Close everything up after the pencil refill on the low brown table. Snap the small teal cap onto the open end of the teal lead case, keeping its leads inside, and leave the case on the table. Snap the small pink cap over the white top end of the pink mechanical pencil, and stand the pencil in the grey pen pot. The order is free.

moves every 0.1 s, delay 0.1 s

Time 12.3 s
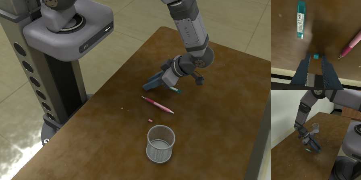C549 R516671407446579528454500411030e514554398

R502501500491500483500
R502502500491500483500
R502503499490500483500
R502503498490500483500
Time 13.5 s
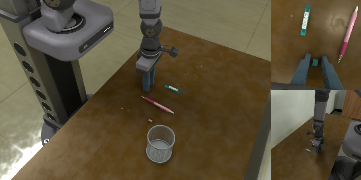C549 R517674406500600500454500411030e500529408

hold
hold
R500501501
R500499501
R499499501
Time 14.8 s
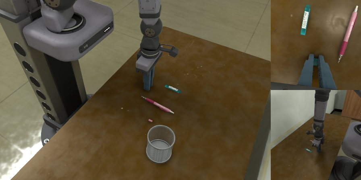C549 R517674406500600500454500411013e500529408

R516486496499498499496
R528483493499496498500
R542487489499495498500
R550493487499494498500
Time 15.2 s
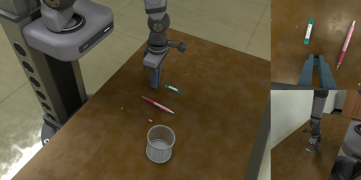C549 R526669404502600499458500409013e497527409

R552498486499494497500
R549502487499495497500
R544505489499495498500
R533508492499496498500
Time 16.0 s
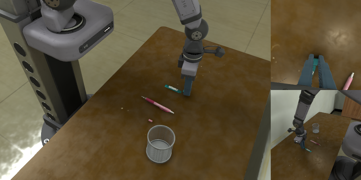C549 R556672397507600498468500405013e507539406

hold
R499502502
R498505503
R498506502
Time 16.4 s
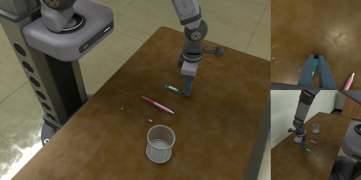C549 R555672398507600498468500405013e507539406

R498505501
hold
hold
R500501500
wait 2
R499501501
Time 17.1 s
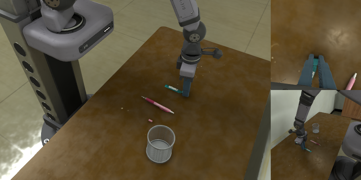C549 R555674398507600498468500405013e508540406

hold
R498501501
R497501501
hold
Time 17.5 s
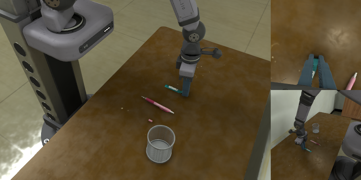C549 R554674398507600498468500405013e508539406

R499501499
R500501498500501500500
R499501498500504500500
R499501498500509500500
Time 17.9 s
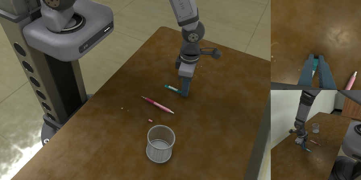C549 R554674398507600498466500406013e508539406

R498501497500512500500
R498501498500513501500
R498501498501512502500
R498501500502509503500
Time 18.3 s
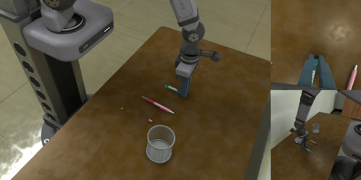C549 R553674397505600497451500413013e508539406

R497501500502507503500
R497501501501504502500
R498501501501502501500
R498501501
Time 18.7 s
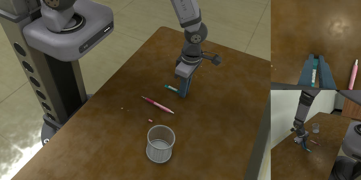C549 R552674397502600499443500418013e508540406

hold
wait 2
R500501500500500500540
R500501500500500500540
R500501500500500500540
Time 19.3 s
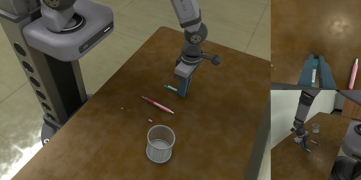C549 R552674397501600499443500418018e508540405

R500501500500500499540
R500500500500500499540
R501501500500500500516
hold
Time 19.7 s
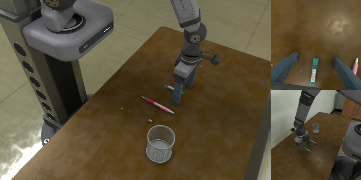C549 R551674398502600499443500418098e508540405

hold
R498497501500493499500
R494491504500481500500
R491489507499471500500
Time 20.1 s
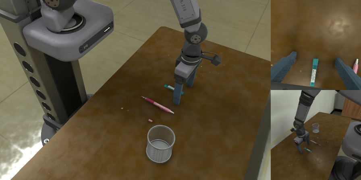C549 R551674398502600499446500416104e508540406

R488492509499465500500
R488496509500462501500
R488498508500462501500
R490499507500462501500
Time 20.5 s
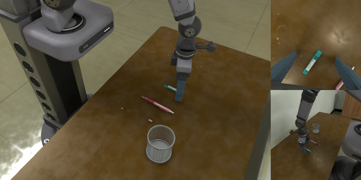C549 R547671401502600499492500400104e505535407

R493500505499462501500
R496502503499462501500
R498504502500462500500
R499507501500464500500
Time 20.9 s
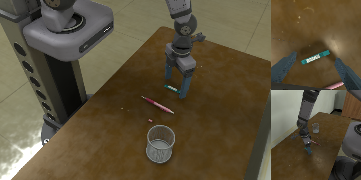C549 R543671403501600499547499412104e504534409

R499509500500468501500
R500508500500477501500
R500504500500489500500
hold
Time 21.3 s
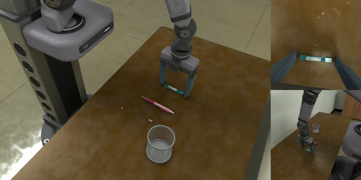C549 R543674403500600500582500442104e506536408

hold
hold
R500500500500501500478
hold
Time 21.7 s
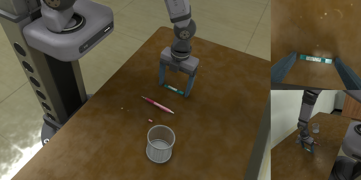C549 R543674403500600500583500445104e506536408

hold
hold
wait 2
R501500500500500500516
hold
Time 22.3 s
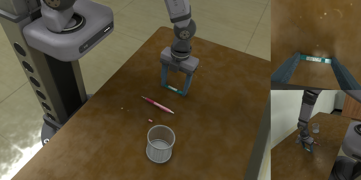C549 R543674403500600500583500444084e506536408

R500500500
hold
R500497500500506500500
R500491500500519500500
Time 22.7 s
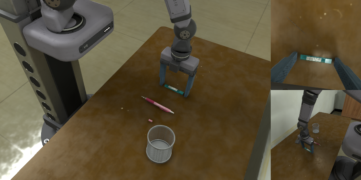C549 R543674403500600500582500443100e506536408

R500489500500529500500
R501492499500535500500
R504496497500537500500
R506498496500538500500
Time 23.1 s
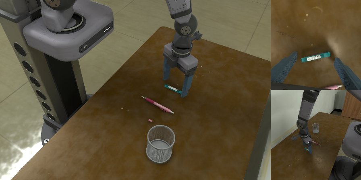C549 R544670403500600500550500413100e504534409

R507499494501538500500
R509501493501538500500
R511503492500538500500
R511505491500538500500
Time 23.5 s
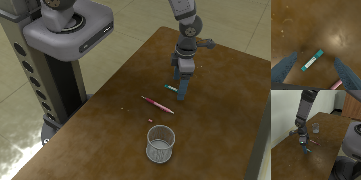C549 R547670400500600500495500400100e505535407

R510507492500536500500
R508509494500532500500
R504509497500522500500
R502504499500510499500
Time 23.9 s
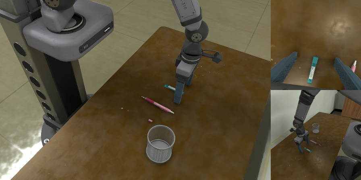C549 R551674398500600500448499415100e508539406

hold
R500500500500500500500
hold
hold
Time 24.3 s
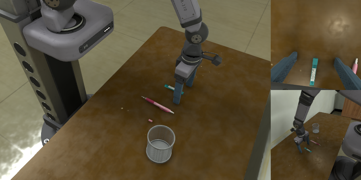C549 R551674397500600500444500417100e508540405

R500499500500500500460
R500499500500500500460
R500500500500500500460
R500500500500500500460
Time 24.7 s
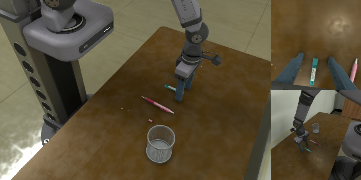C549 R551674397500600500444500417058e508540405

R500500500500500500460
R500500500500500500482
hold
hold
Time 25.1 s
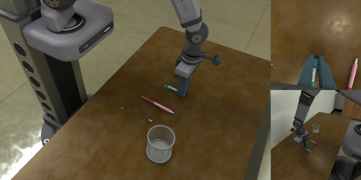C549 R551674397500600500444500417013e508540405

R501500499
R502500498500500500497
R503500497500500500506
R504500497
R503500498
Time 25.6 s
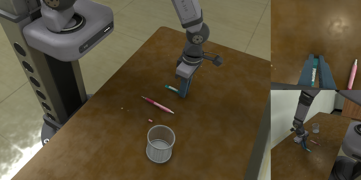C549 R552674397500600500444500417013e509541405

hold
hold
R500500500500500500517
hold
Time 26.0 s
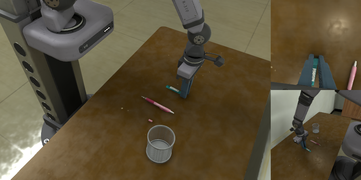C549 R553674396500600500444500417013e509541405

hold
hold
R498495498
R493486494
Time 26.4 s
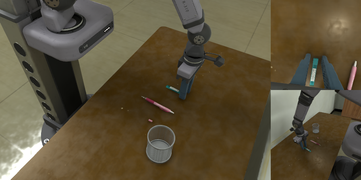C549 R553674396500600500444500417030e509541405

R485482486500499500500
R475485476
R468491469500499500500
R465494467500498500500
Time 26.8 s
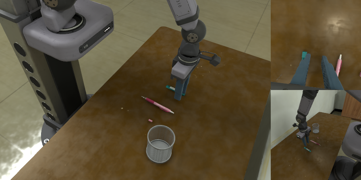C549 R545667388500600500444500417030e504535402

R465498467
R465501466500499501500
R466504467
R468507470499499501500
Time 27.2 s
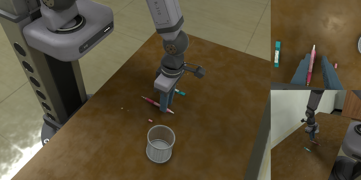C549 R530667374500600501446501416030e496530392

R474510475
R482512483500499500500
R490512490
R495512495
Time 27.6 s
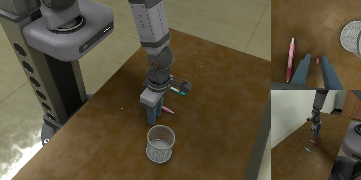C549 R521671364501600501447501415030e492532384

R498509498
R500504500
hold
R500500500
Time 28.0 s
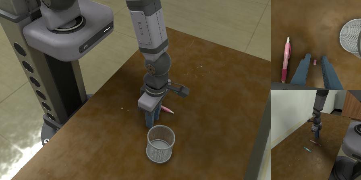C549 R520674364500600501447501415030e493534382

hold
R500500500499500500470
hold
hold
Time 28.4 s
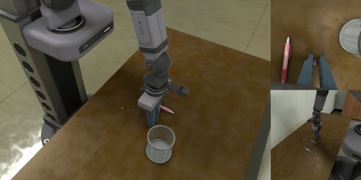C549 R520674364500600500447500415007e494534382

hold
R505496501500500499500
R514488503499501497500
R526486506497502495500
R538490510495502494500
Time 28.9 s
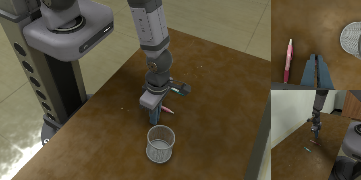C549 R523672364502600499447500415007e493532384

R543497511495501493500
R539502510496501493500
R529505508498501495500
R520505505499501496500
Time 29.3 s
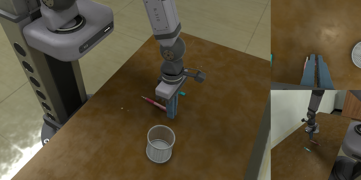C549 R539670369511599492445500417007e498533391

R511504503
R505502501499500499500
hold
hold
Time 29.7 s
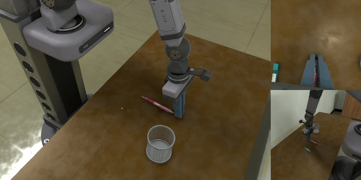C549 R545672370515598491444500417007e500535392

hold
R498501500
R497503501
R497503501
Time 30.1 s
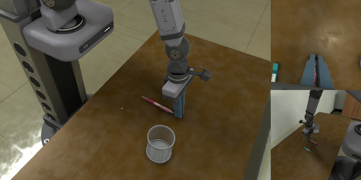C549 R544672370515598490444500417007e500535392

R497502501
R498501501
R498501502
R498501502
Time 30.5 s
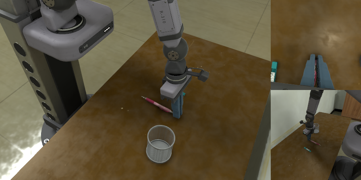C549 R543673371515598490444500417007e501535392

R499501501
R499501501
R498500501
R497499502
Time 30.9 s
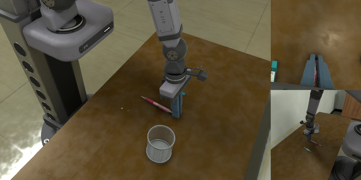C549 R543673371515598490444500417007e501535392

R498498502
R498499502
R498500501500500501500
R498501500502500503500
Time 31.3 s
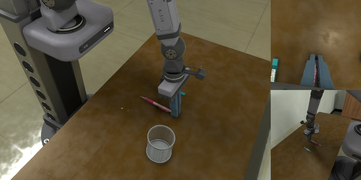C549 R541673372514598490444500417007e500535393

R499502500504500505500
R499503501505500506500
R498502502505500507500
R498500502504500506500
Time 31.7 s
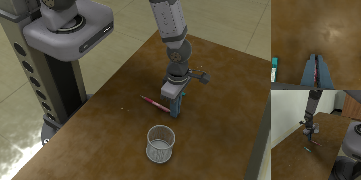C549 R541674372507600496444500417007e501536391

R497499502503500504500
R496500503
R496500503
R497500502
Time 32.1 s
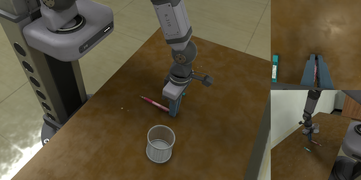C549 R539674373502600499444500417007e502538391

hold
hold
hold
R500486499499500499500
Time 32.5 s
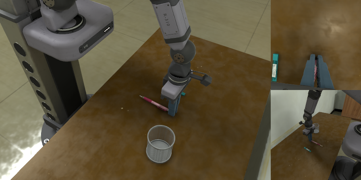C549 R539674374502600499444500417007e502537391

R499471496498501498500
R497461490497502496500
R495458483496502494500
R492459476494503493500
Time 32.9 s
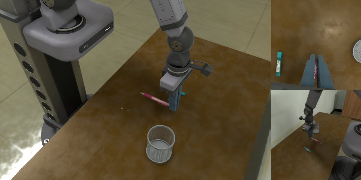C549 R538661371507600496443500418007e495529393

R489463470493505493500
R486465467493507492500
R485466466493508492500
R485467465493508491500
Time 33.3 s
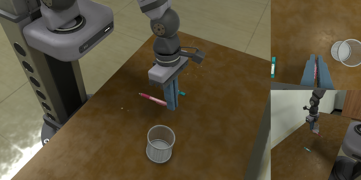C549 R533645358518597485436500423007e481518395

R485468464492507491500
R484469463491506491500
R484471464490505492500
R486477469491504494500
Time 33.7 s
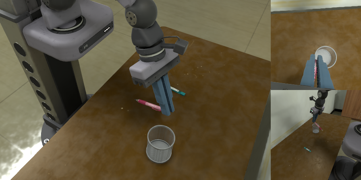C549 R527631342530591472429501429007e468512398

R488483475493503495500
R493491485
hold
hold
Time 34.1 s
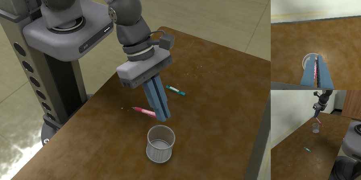C549 R524625334534587464427500432007e462510399

hold
R504495497496501497500
R508489494492500494500
R512485491490499491500
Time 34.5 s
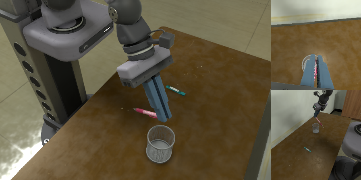C549 R525624333536584460426500432007e462510400

R513483488488500489500
R513482487487500488500
R512482488486500488500
R511488489486500488500
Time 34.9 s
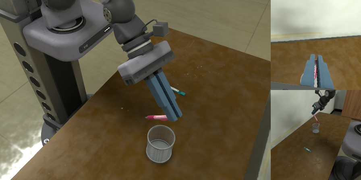C549 R530616328549569447427500432007e461509401

R509496490487500489500
R506506493488500489500
R503516496488500489500
R499528501490500491500
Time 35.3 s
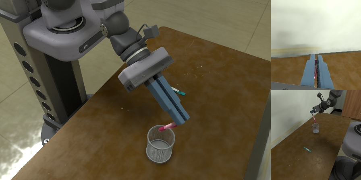C549 R534616324559549436427500432007e466512396

R496535504493500494500
R496531505495500496500
R497525504496500497500
R497520503497500497500
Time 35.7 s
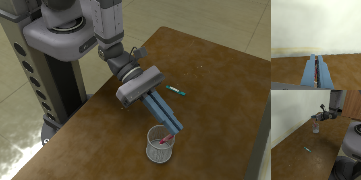C549 R532630326563538432427500432007e481525381

R497517503497500497500
R496513504496500496500
R495509506494500495500
R493506507493500494500
